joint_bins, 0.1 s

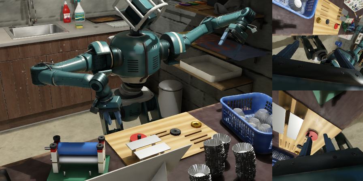R joints 94 73 -89 114 -73 84 83, 391 -274 150, -3 30 -95, -67 -71 -21, 36. L joints 55 113 -32 101 148 -102 10, 264 420 346, 10 -61 -79, -2 -79 61, 110. Torso joints 392. Base. Camera 1522 -715 851, -82 39 -42, 43 90 0

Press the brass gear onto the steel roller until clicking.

121 120 130 131 128 117 105 84 128 128 128 128 128 128 128 255 128 128 128 128
